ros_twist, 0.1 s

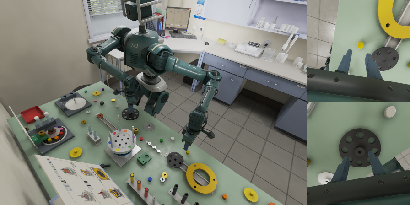R 244 194 53, 0 1 -100, -34 -94 -1, 46. L 152 617 59, 0 0 -100, 97 26 0, 33. Base. Camera 630 855 739, -51 -58 -63, -78 62 7

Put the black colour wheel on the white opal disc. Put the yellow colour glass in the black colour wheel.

right_twist: {linear: {x: 0.000, y: 0.000, z: 0.000}, angular: {x: 0.00, y: 0.00, z: 0.00}}
right_gripper: {position: 0.046}
left_twist: {linear: {x: -0.022, y: 0.038, z: -0.024}, angular: {x: 0.00, y: 0.00, z: 0.00}}
left_gripper: {position: 0.033}
cmd_vel: {linear: {x: 0.000, y: 0.000}, angular: {z: 0.00}}
